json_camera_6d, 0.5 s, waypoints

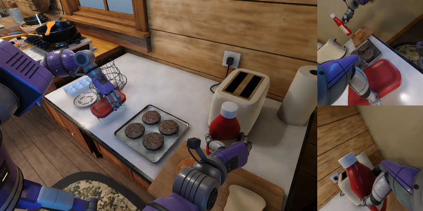R 188 90 523, 7 -27 96, 100 -5 -9, 69, tips 15 6 125, 20 90 125, 4 90 126, -13 86 122. L -241 -15 863, 4 69 72, -76 -45 47, 94, tips 14 7 124, 21 -103 125, 4 -101 125, -13 -101 122. Camera 613, -7 -75 -65
{"right": {"position": [0.188, 0.090, 0.523], "rotation": [-0.071, -0.960, -0.269, 0.995, -0.050, -0.086], "gripper": 0.069, "thumb": [0.015, 0.006, 0.125], "index": [0.020, 0.090, 0.125], "middle": [0.004, 0.090, 0.126], "ring": [-0.013, 0.086, 0.122]}, "left": {"position": [-0.241, -0.015, 0.863], "rotation": [-0.644, 0.568, -0.513, -0.764, -0.446, 0.466], "gripper": 0.094, "thumb": [0.014, 0.007, 0.124], "index": [0.021, -0.103, 0.125], "middle": [0.004, -0.101, 0.125], "ring": [-0.013, -0.101, 0.122]}}

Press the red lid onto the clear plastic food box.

{"right": {"position": [0.187, 0.089, 0.521], "rotation": [-0.073, -0.960, -0.270, 0.995, -0.051, -0.086], "gripper": 0.055, "thumb": [0.019, 0.053, 0.114], "index": [0.020, 0.061, 0.122], "middle": [0.004, 0.075, 0.124], "ring": [-0.012, 0.079, 0.122]}, "left": {"position": [-0.242, -0.011, 0.871], "rotation": [-0.648, 0.530, -0.548, -0.757, -0.364, 0.542], "gripper": 0.078, "thumb": [0.015, -0.043, 0.122], "index": [0.020, -0.077, 0.129], "middle": [0.005, -0.084, 0.125], "ring": [-0.013, -0.094, 0.123]}}
